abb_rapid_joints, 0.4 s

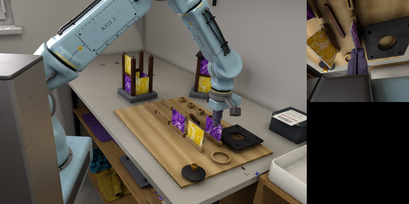R joints 66 44 0 98 -11 44 -108, 276 -496 85, 0 0 -100, 50 -86 0, 1. Torso joints 593. Base. Camera -494 -298 504, 91 1 -42, 3 -100 3
MoveAbsJ [66.3,44.2,-0.1,97.9,-11.4,43.9,-108.1], vmax, fine, tool0;
g_MoveTo 1.1;
Set_torso [593.3];
Set_base [0.0,0.0,0.0];

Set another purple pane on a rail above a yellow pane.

MoveAbsJ [66.3,42.1,-0.1,97.5,-12.3,46.8,-108.9], vmax, fine, tool0;
g_MoveTo 0.0;
Set_base [-0.1,0.0,0.0];
